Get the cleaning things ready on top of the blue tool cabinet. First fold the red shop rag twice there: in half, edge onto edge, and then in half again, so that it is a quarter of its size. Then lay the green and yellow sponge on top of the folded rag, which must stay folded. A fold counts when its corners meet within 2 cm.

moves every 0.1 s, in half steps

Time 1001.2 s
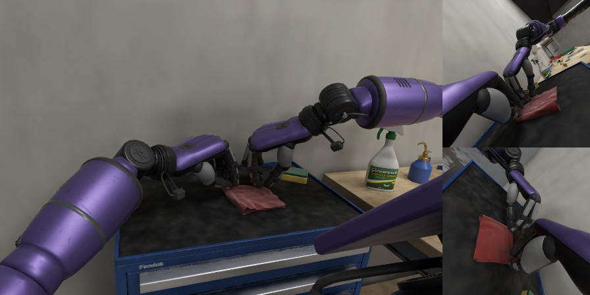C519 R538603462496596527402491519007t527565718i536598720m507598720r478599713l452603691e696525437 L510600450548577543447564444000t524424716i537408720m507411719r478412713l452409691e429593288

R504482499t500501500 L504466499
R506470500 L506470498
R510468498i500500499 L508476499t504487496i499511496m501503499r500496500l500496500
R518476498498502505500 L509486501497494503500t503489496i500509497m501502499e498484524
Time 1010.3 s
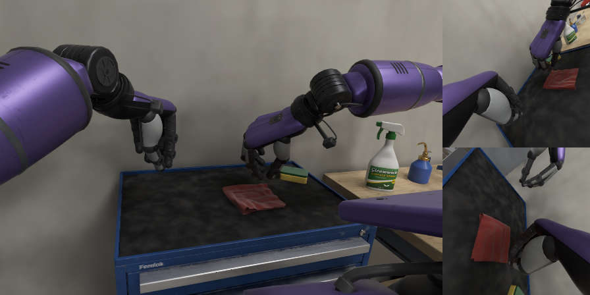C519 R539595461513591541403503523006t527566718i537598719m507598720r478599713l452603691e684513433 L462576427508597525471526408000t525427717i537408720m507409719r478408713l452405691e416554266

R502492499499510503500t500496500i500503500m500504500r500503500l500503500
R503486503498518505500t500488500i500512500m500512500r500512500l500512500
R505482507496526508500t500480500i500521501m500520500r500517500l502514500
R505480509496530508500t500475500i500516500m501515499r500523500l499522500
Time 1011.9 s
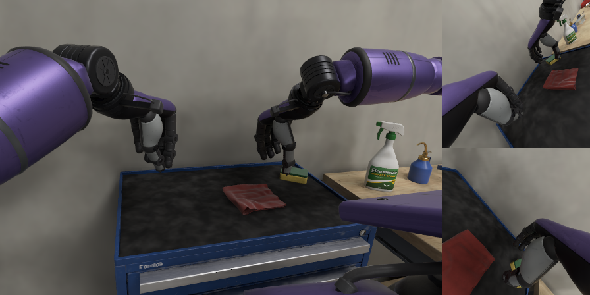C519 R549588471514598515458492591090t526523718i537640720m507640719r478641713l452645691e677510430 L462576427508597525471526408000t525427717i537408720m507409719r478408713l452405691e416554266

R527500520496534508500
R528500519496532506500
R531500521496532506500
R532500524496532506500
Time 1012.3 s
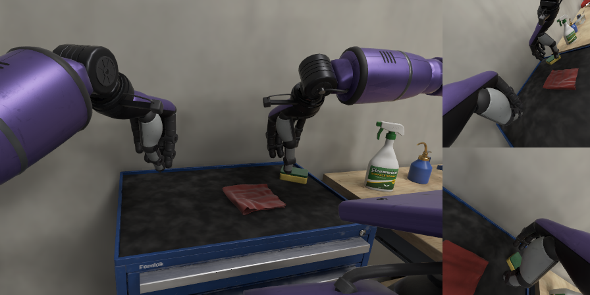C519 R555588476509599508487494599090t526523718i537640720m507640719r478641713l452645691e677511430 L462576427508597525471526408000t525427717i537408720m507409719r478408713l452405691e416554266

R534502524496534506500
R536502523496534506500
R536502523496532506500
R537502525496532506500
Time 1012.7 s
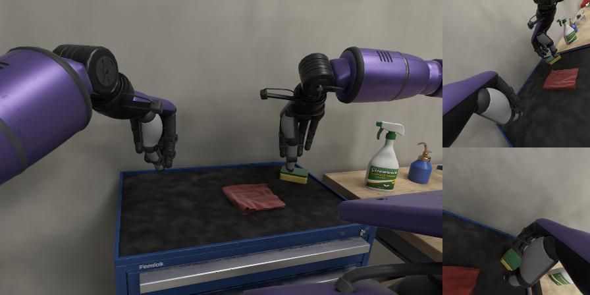C519 R562589481503600502512497599090t526523718i537640720m507640719r478641713l452645691e678512431 L462576427508597525471526408000t525427717i537408720m507409719r478408713l452405691e416554266

R534500522498528505500
R527502516497520503500
R519500510499514503500
R513500506500510500500
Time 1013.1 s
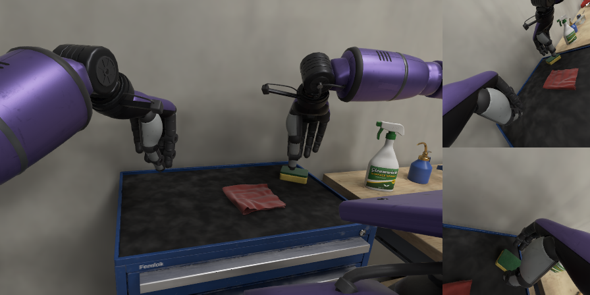C519 R567589485499600500527500596090t526523718i537640720m507640719r478641713l452645691e680514432 L462576427508597525471526408000t525427717i537408720m507409719r478408713l452405691e416554266

R507500502499506498500
R504500499
hold
hold
R501516497
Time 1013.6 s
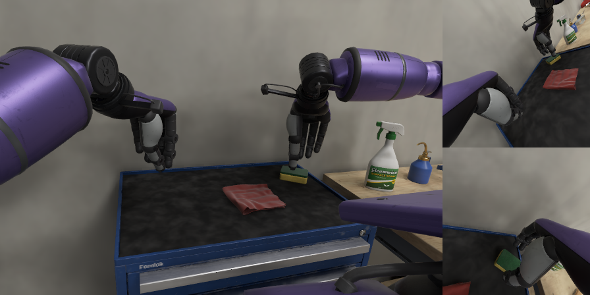C519 R568589485500600500529500596090t526523718i537640720m507640719r478641713l452645691e680514432 L462576427508597525471526408000t525427717i537408720m507409719r478408713l452405691e416554266

R501538497
R501550497
R502546499
R501534497
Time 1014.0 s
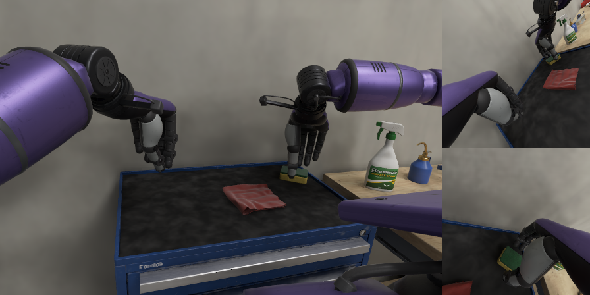C519 R568598486500600500529500596090t526523718i537640720m507640719r478641713l452645691e680518433 L462577427508597525471526408000t525427717i537408720m507409719r478408713l452405691e416554266

R501524497
R501512497
Re490526502
Le501506527
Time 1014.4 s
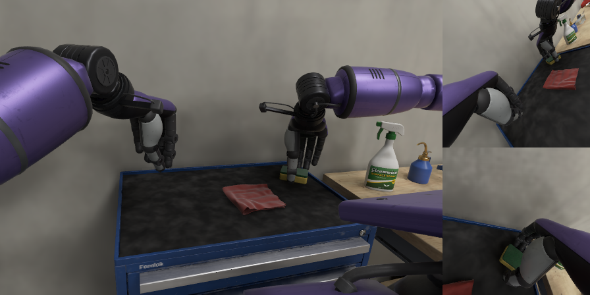C519 R568602486500600500529500596090t526523718i537640720m507640719r478641713l452645691e680521434 L462576427508597525471526408000t525427717i537408720m507409719r478408713l452405691e416554266

hold
hold
Rt500506500i500496500m500496500r500496500l500496500
Rt500514500i500488500m500488500r500488500l500489500
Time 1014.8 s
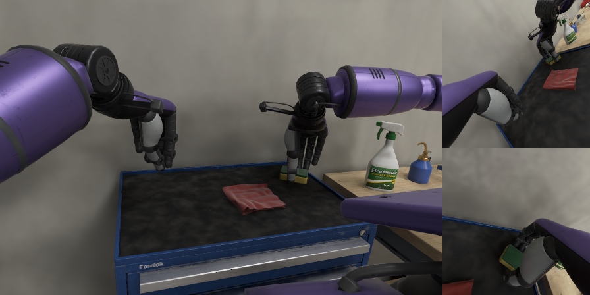C519 R568602485500600500529500596088t527524718i537639720m507639719r478640713l452644691e680521434 L462576427508597525471526408000t525427717i537408720m507409719r478408713l452405691e416553266

Ri500488500m500488500r500488500l500489500
Rt500511500i500487500m500488500r500488500l500489500
Rt500503500i500494500m500495500r500495500l500490500
Rt500503500i500494500m500495500r500495500l500495500
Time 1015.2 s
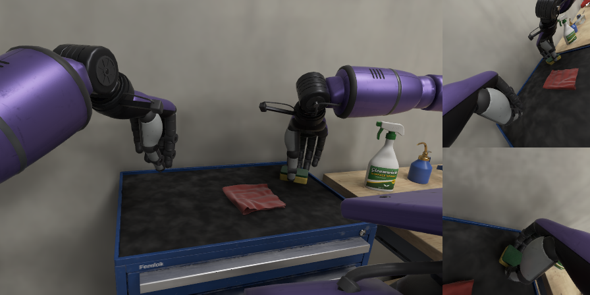C519 R568602485500600500529500596061t527538718i537624720m507625719r478625713l451629691e680521434 L462576427508597525471526408000t525427717i537408720m507409719r478408713l452405691e416553266

Rt500505500m500496500r500497500l500496500
Rt500503499m500499500r500493500l500495500
Rt500508498i500495499m500498499r500493500l500493500
Rt501512498i500492499m500496499r500494500
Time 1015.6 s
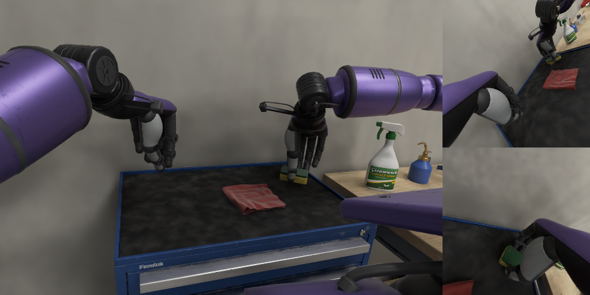C519 R568602486500600500529500596056t527540718i537622720m507623719r478619713l451622691e680521434 L462576427508597525471526408000t525427717i537408720m507409719r478408713l452405691e416553266

Rt500512498
Ri500494499
Rt500507499m500497500r500497500l500498500
Rt500504499i500497499m500498500
Rt500502500l500498500 Li500501500
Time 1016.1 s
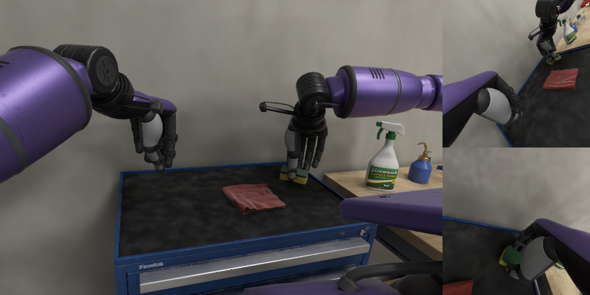C519 R568602486500600500529500596047t527545717i537617719m507620719r478616713l451619691e680521434 L462576427508597525471526408000t525427717i537408720m507409719r478408713l452405691e416553266

Ri500498500r500498500l500498500
Rt500501500i500499500
Li500502499
hold
Rt500502500
R501496497
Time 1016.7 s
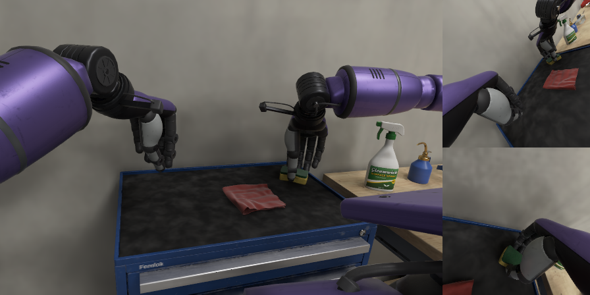C519 R568602486500600500529500596051t527542718i537618720m507619719r478615713l451617691e680521434 L462576427508597525471526408000t525427717i537408720m507409719r478408713l452405691e416553266

R501484497
R501468497
R501444497
R501428497
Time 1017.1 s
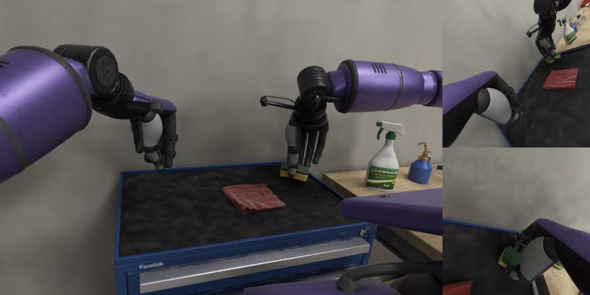C519 R568596486500600500529500596052t527541718i537618719m507619719r478614713l451617691e680518433 L462576427508597525471526408000t525427717i537408720m507409719r478408713l452405691e416553266

R501424496
R501436496500500500500
R501464497
R501488497
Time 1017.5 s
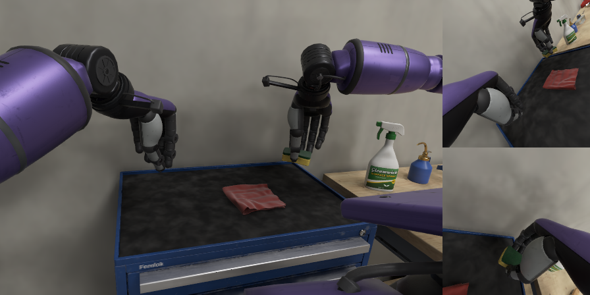C519 R568583485500600500529500596052t527541718i537618719m507619719r478614713l451617691e680511431 L462576427508597525471526408000t525427717i537408720m507409719r478408713l452405691e416553266

R501500497
hold
Li499502500
R491498486
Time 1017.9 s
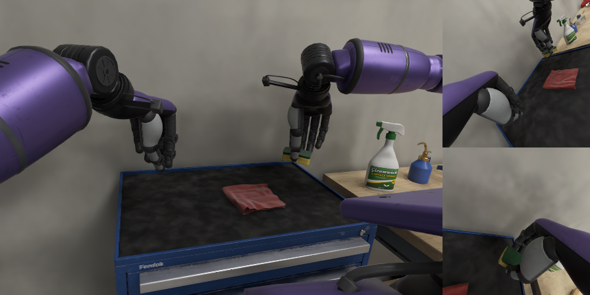C519 R568583485500600500529500596052t527541718i537618719m507619719r478614713l451617691e680511431 L462576427508597525471526408000t525427717i537408720m507409719r478408713l452405691e416553266

R474498469 Lt502498500i499503499
R456498448
R442498434
R435498428 Lt501499499i500502499
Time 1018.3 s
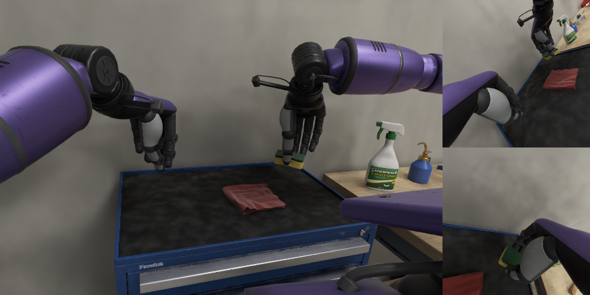C519 R558583475500600500529500596052t527541718i537618719m507619719r478614713l451617691e672511429 L462576427508597525471526408000t525427717i537408720m507409719r478408713l452405691e416553266

R433500427
R433500428e422524473
R435500428e428520471
R437502427e429518468
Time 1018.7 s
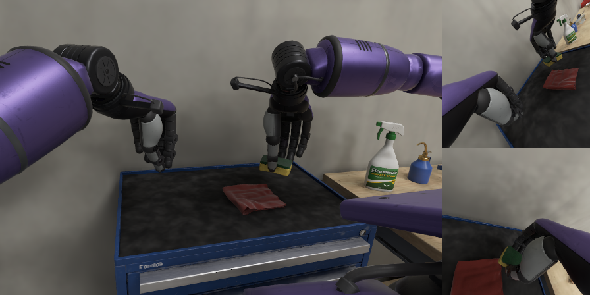C519 R545583462501600500529500596052t527541718i537618719m507619719r478614713l451617691e657511423 L462576427508597524471526408000t525428717i537408720m507409719r478408713l452405691e416553266

R435500428501498502500
R438510429
R443522436
R459538451
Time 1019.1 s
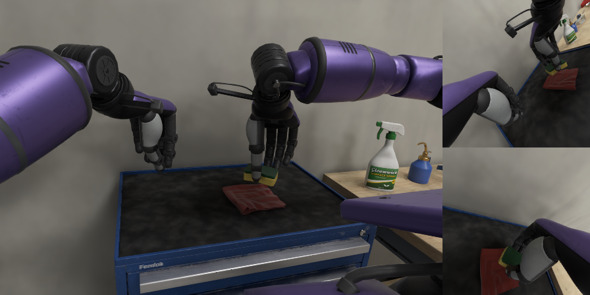C519 R530587446501600500529500596052t527541718i537618719m507619719r478614713l451617691e643512415 L462576427508597524471526408000t525428717i537408720m507409719r478408713l452405691e416553266

R480548473
R495548491
R502540499
R502528499
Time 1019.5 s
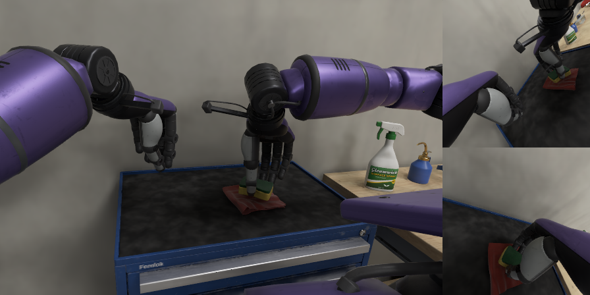C519 R528597444500600500529499596052t527541718i537618719m507619719r478614713l451617691e640517414 L462576427508597525471526408000t525428717i537408720m507409719r478408713l452405691e416553266

R501520497
R503512497
hold
hold
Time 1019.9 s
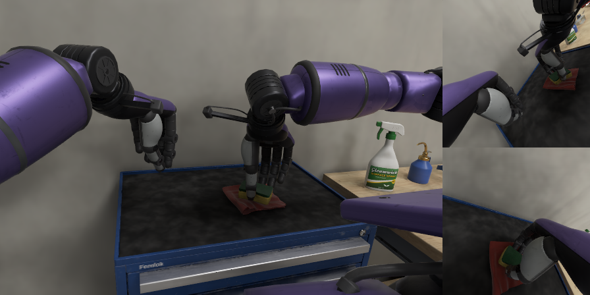C519 R529599444500600500529500596052t527541718i537618719m507619719r478614713l451617691e640519415 L462576427508597525471526408000t525428717i537408720m507409719r478408713l452405691e416553266

hold
Rt500503499i500499500m499500500 Li500501500r500499500l500499500
Rt500497499i500505500m500506500r500507500l500508501 Lt501508501i500492501m500491501r500490501l499491501
Rt500489499i500515500m500515500r500515500l500519500 Lt501524502i500483502m500475502r500479501l499478501
Rt500485500i500520500m500518500r500524500l501521500 Lt501531501i500469500m500467502r500474501l499473500
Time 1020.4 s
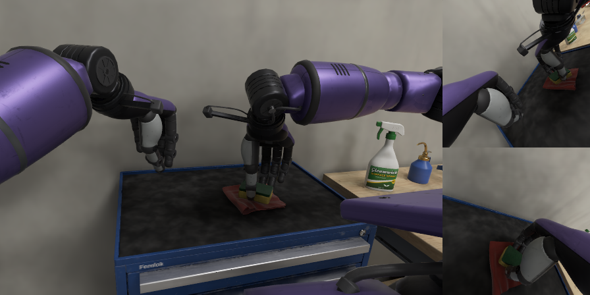C519 R529599444500600500529500596062t526537717i537625720m507626719r478621713l451625692e640519415 L462576427508597525471526408010t526436718i537401720m507399720r478398713l451395692e416553266

Rt500487500i500516500m500514500r500519499l501519499 Lt500526500i500476499m500477499r501483499l498478500
Ri500508500m500507500 Lt500513499i500485498m500489498r500487499l501486499
Li500495500r500492499
Rr500501500 Li500498500
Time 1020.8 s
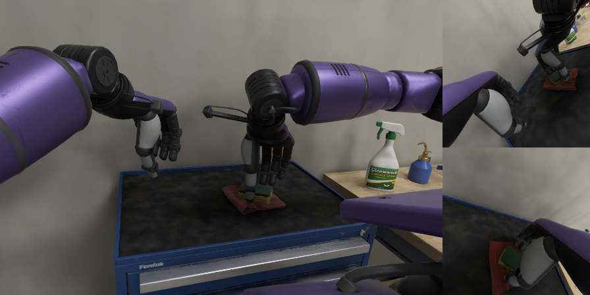C519 R529599444500600500528500596089t526524717i537640720m507640719r478640712l452644691e640519415 L462576427508597525471526408058t526461717i537377719m507376719r478378713l451372691e416553266

hold
hold
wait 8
R501494497
R501478497
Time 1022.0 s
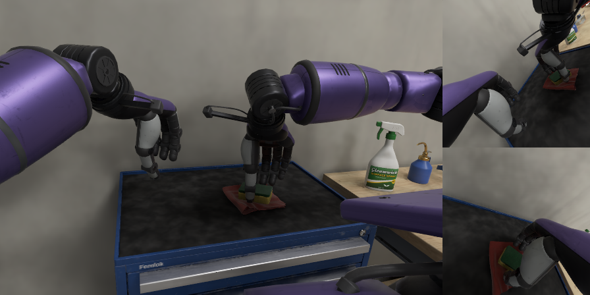C519 R529599444500600500529500596090t526523717i537640720m507640719r478641712l452644691e640519415 L462576427508597525471526408060t526462717i537375719m507375719r478374712l452370691e416553266

R501458497
R501436497502496499500
R503426497504488501500e509478501
R510442498507478502500
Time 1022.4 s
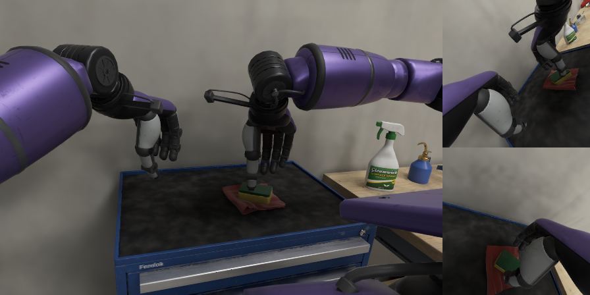C519 R529587444500600502525498597090t526523717i537640720m507640719r478641712l452644691e642513414 L462576427508597525471526408060t526462717i537375719m507375719r478374712l452370691e416553266

R518464502509468501500
R526478507509464501500
R534478511508464504500
R543480514508466504500
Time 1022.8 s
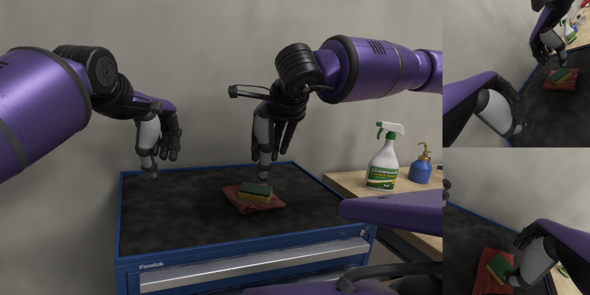C519 R532582446498600509503491600090t526523717i537640720m507640719r478641712l452644691e657507421 L462576427508597525471526408060t526462717i537375719m507375719r478374712l452370691e416553266

R552482519507466502500
R558486526507466502500
R567488531505466502500
R576490534504466501500
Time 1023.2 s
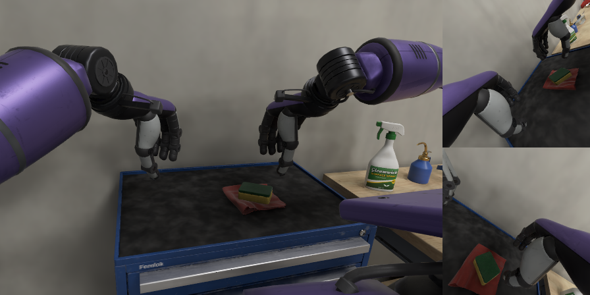C519 R545578453493598517473482594090t526523717i537640720m507640719r478641712l452644691e680505430 L462576427508597525471526408060t526462717i537375719m507375719r478374712l452370691e416553266

R582490538504466501500
R587494541505468502500e645518524
R587496541505470502500
R579496537505474502500
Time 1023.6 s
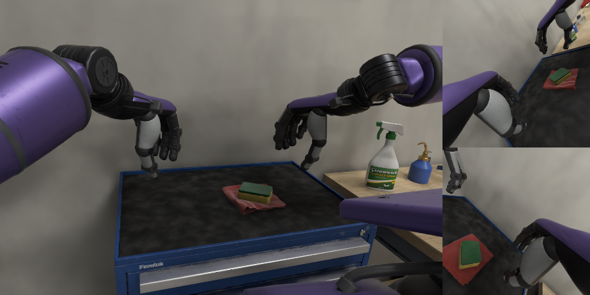C519 R562577461487597521450475583090t526523717i537640720m507640719r478641712l452644691e711506434 L462576427508597525471526408060t526462717i537375719m507375719r478374712l452370691e416553266

R564498530503480501500
R536500517
R511500502
hold
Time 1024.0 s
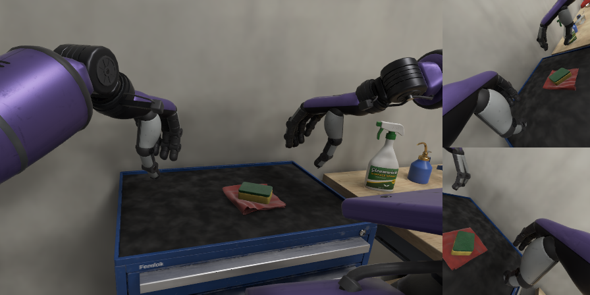C519 R571576466484596521442473577090t526523717i537640720m507640719r478641712l452644691e726509434 L462576427508597525471526408060t526462717i537375719m507375719r478374712l452370691e416553266

hold
hold
R502498499500500500500
hold
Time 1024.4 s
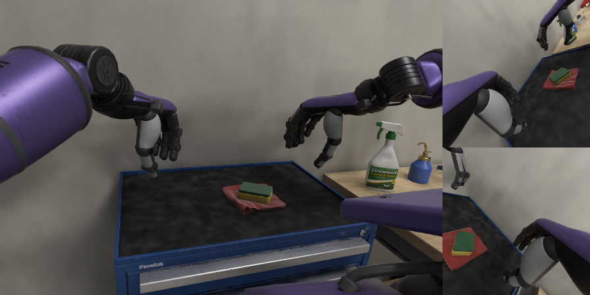C519 R570576466484597521443474578090t526523717i537640720m507640719r478641712l452644691e725509434 L462576427508597525471526408060t526462717i537375719m507375719r478374712l452370691e416553266

hold
hold
hold
hold
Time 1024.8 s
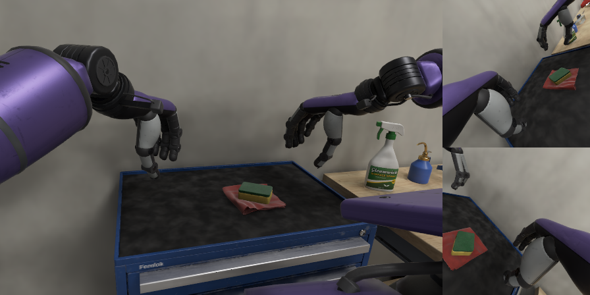C519 R570576466484597521443474578090t526523717i537640720m507640719r478641712l452644691e725509434 L462576427508597525471526408060t526462717i537375719m507375719r478374712l452370691e416553266

hold
hold
hold
hold
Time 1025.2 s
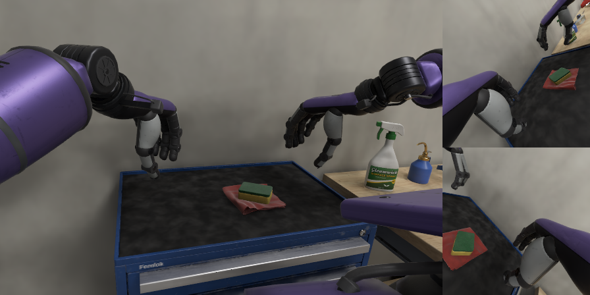C519 R570576466484597521443474578090t526523717i537640720m507640719r478641712l452644691e725509434 L462576427508597525471526408060t526462717i537375719m507375719r478374712l452370691e416553266

done
